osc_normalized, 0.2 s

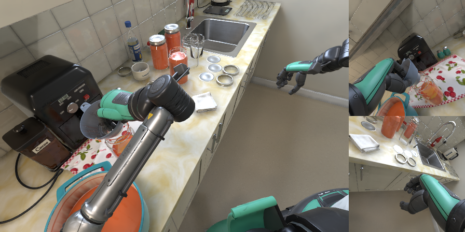R 500 -203 105, -1 0 -100, 98 21 -1, 33, tips 15 23 125, 21 70 126, 4 70 125, -13 71 122, -28 73 109. L 415 410 243, 23 28 -93, -59 -72 -37, 0, tips 16 -41 123, 17 -54 125, 4 -51 124, -13 -50 122, -27 -50 109. Camera 99 322 576, 64 -11 -76, -25 -97 -7

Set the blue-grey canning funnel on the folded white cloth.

[0.000, 0.000, 0.000, 0.000, 0.000, 0.000, 0.31, 0.000, 0.000, 0.000, 0.000, 0.000, 0.000, 0.000, 0.000, 0.000, 0.000, 0.000, 0.000, 0.000, 0.000, 0.000, 0.002, 0.002, 0.105, 0.000, 0.000, 0.000, 1.00, 0.000, 0.000, 0.000, 0.000, 0.000, 0.000, 0.000, 0.000, 0.000, 0.000, 0.000, 0.000, 0.000, 0.000, 0.000]
